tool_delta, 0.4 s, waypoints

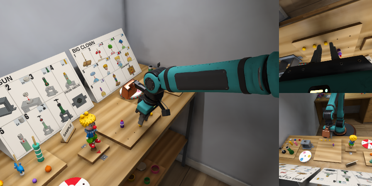R 11 602 729, -24 96 17, -59 0 -81, 26. Camera 645, 0 54 84, 100 1 0

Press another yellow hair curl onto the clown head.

R499499501500500500500
